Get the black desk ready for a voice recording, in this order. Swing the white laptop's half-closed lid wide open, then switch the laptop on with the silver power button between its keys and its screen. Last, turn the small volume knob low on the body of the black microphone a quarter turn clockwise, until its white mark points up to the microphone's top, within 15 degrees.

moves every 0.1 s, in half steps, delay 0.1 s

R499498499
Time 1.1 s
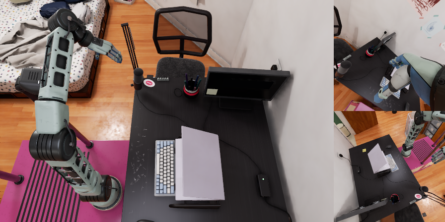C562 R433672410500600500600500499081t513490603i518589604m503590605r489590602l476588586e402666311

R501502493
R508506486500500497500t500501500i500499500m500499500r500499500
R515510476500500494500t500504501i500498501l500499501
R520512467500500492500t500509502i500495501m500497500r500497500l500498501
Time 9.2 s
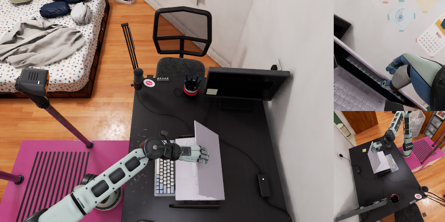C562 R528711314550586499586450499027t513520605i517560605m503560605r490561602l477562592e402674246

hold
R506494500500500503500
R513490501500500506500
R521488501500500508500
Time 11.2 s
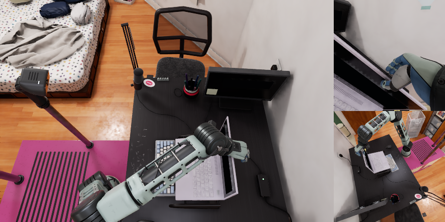C562 R560702314507600500600493499027t513520604i517560605m503560605r490561602l477562592e443677258

R503498500499500501500
hold
Rt499503500
R500498500
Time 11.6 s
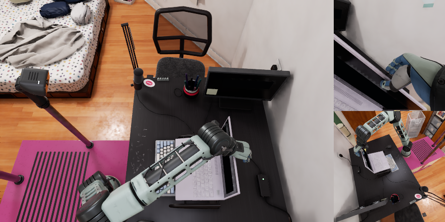C562 R561703313505600500600495499028t513519604i517560605m503560605r490561602l477562592e445678258

R508498500500500503500
R520502499500500508500
R525504499499500510500
R523504502500500508500
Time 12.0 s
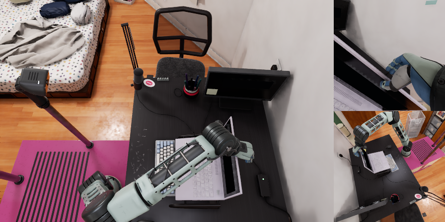C562 R564703313501600500600499499029t513518604i517560605m503560605r490561602l477562592e449680258

R513502504500500506500t499504499
R504500501
hold
Rt499504500
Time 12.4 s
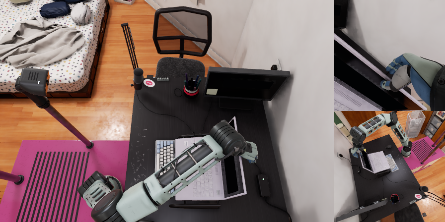C562 R567704313498600500600502499028t513519604i517560605m503560605r490561602l477562592e455682259

R499498501
R507498501500500503500
R516502501500500506500
R518504501500500508500
R516502501500500508500t500503499
R510500501
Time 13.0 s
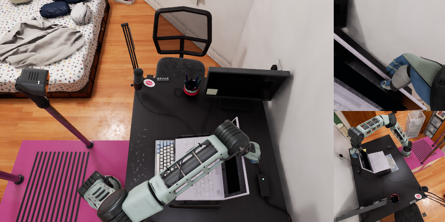C562 R570704313494600500600506499027t512520605i517560605m503560605r490561602l477562592e460685261

hold
Rt500503500
hold
R500498500t501502500
R507500501500500503500
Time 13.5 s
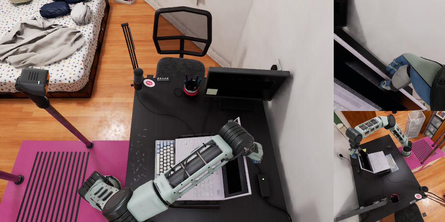C562 R571704313492600500600508499028t512519605i517560605m503560605r490561602l477562592e462686261

R516504501500500506500
R520504502500500508500
R518504501499500507500
R510502501499500504500
